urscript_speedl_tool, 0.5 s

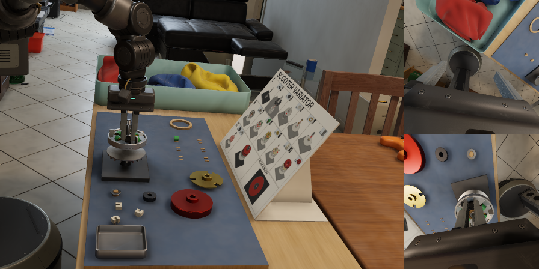R -119 499 1085, 0 100 1, -99 0 -16, 12. L -319 299 1624, 0 100 0, 52 0 -85, 110. Base. Camera 623, 5 40 92, 99 -13 0

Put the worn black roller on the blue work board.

speedl(in_tool([-0.001, 0.001, -0.018, 0.00, 0.00, 0.00]), a=5) # right
rq_move(232) # right
speedl(in_tool([0.000, 0.000, 0.000, 0.00, 0.00, 0.00]), a=5) # left
rq_move(0) # left
set_base([0.000, 0.000, 0.000])
